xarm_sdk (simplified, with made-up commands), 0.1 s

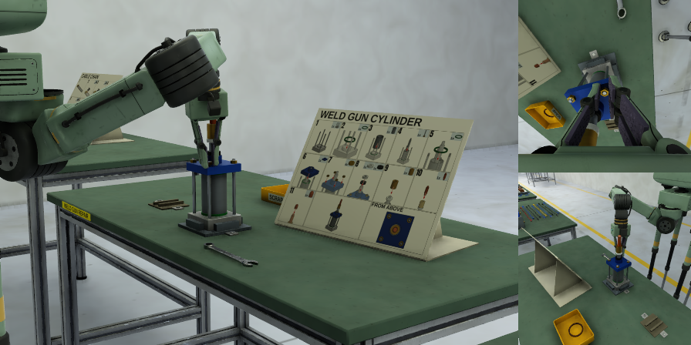R 627 29 172, 10 11 -99, -95 31 -7, 13. Base. Camera -193 -1353 408, 56 81 -17, 82 -57 0
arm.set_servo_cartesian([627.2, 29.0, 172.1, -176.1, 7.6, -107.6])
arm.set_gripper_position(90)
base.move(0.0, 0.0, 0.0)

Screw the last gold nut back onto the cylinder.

arm.set_servo_cartesian([627.2, 29.0, 172.1, -176.1, 7.6, -107.5])
arm.set_gripper_position(196)
base.move(0.1, 0.0, 0.0)
